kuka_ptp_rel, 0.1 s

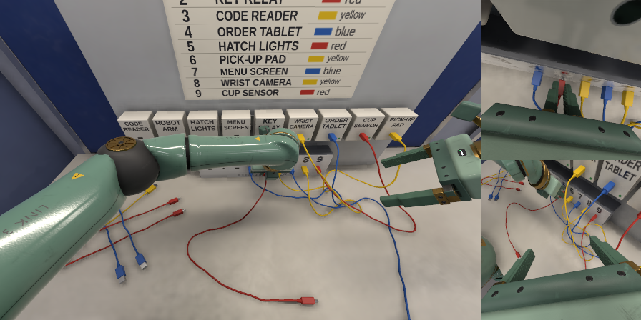R joints -42 79 64 130 132 -79 -5, 391 -323 212, 35 54 -77, 83 -55 0, 108. L joints 91 -9 -98 69 82 -92 111, 566 -107 60, 49 0 -87, -2 -100 -2, 11. Torso joints 279. Base. Head -3 44. Camera 172 -5 498, 72 -4 -70, -5 -100 0

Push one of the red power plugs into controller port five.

R: PTP_REL {A1 -0.01, A2 0.00, A3 -0.03, A4 -0.04, A5 -0.01, A6 0.02, A7 -0.06}
L: PTP_REL {A1 -0.06, A2 -0.14, A3 0.10, A4 -0.57, A5 -0.07, A6 0.22, A7 -0.50}
L: GRIP(0.0)
